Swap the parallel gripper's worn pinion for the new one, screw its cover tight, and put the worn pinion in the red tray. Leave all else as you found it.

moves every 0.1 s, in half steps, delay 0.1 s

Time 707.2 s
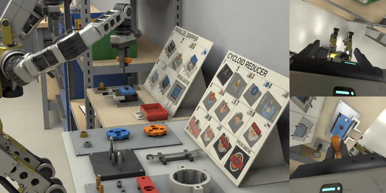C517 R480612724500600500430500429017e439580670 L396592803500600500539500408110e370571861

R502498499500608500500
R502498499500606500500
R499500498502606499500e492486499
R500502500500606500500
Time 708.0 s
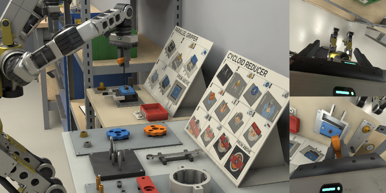C517 R480612724500600500434500575017e435574670 L396592802500600500539500408110e370571861

R500500500500608500500
R502500499500606500500e490484503
R500500497500606500500
R499500498500606500500
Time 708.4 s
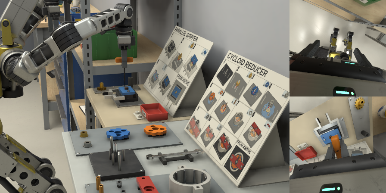C517 R480612724500600500510500600017e433571671 L396592803500600500539500408110e370571861

R499500498500606500500e498496501
R500498500500606500500
R500498500500604500500
R500498500500596500500e503502500
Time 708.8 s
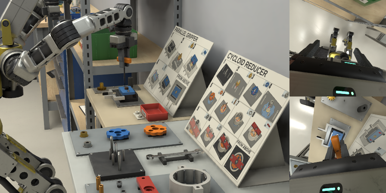C517 R480612724500600500579500562017e432570671 L396592803500600500539500408110e370571861

R498500501500586500500
R499502498500570500500
R500500500500554500500
R500500500500536500500
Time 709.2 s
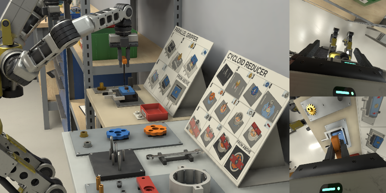C517 R480612724500600500600500506017e432570671 L396592803500600500539500408110e370571861

R500500500500522500500
R500500500500510500500
hold
hold
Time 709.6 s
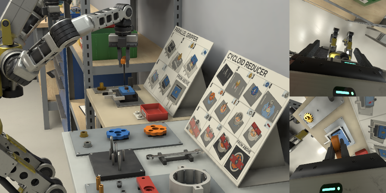C517 R480612724500600500600500491017e432569671 L396592803500600500539500408110e370571861

R498500501500506500500
R498500501500510500500
R500502500
hold
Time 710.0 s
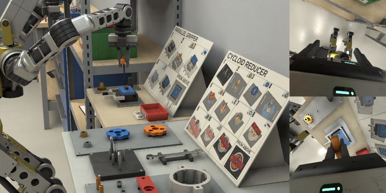C517 R480613724500600500599500487017e432569671 L396592803500600500539500408110e370571861

R500504500
R500504500
R500504500
R500504500
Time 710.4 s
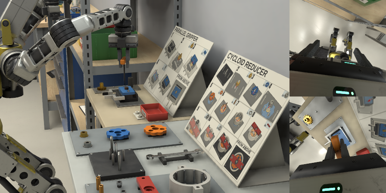C517 R480613724501600500599499487017e432569671 L396592803500600500539500408110e370571861

R500502500
R500502500
hold
hold
R500502500501494502500
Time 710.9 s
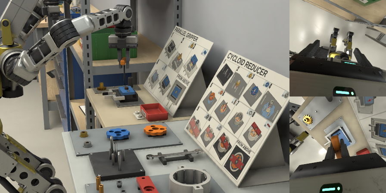C517 R480614724501600500599499487017e432570671 L396592803500600500539500408110e370571861

R500502500501486502500
R498502501500474500500
R500502500500460500500
R503502500500442503500
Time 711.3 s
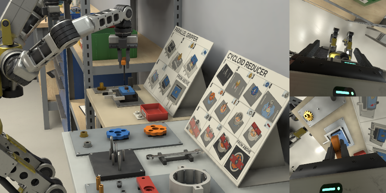C517 R480614724501600500600499507017e433571671 L396592803500600500539500408110e370571861

R503502500500428503500
R500504500500416500500
R500504500502406499500e503510493
R500504500502402499500
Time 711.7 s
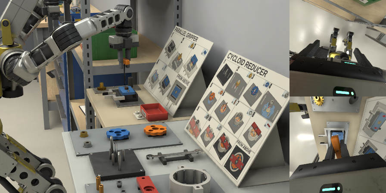C517 R480614724500600500577500564017e434573670 L396592803500600500539500408110e370571861

R501504502500400500500
R501504502500398500500
R501504502501398502500
R501504502501398502500e505510497
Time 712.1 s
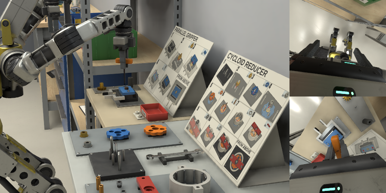C517 R480614724500600499511501599017e436576670 L396592802500600500539500408110e370571861

R501504502501398502500
R500504500503398500500
R500504500503398500500
R500504503500398500500e503510498
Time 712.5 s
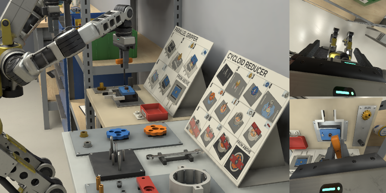C517 R480614724500600500446500584017e437578670 L396592803500600500539500408110e370571861

R501504502500398500500
R501504502501398502500
R500504500503398500500
R500504500503398500500e502508496
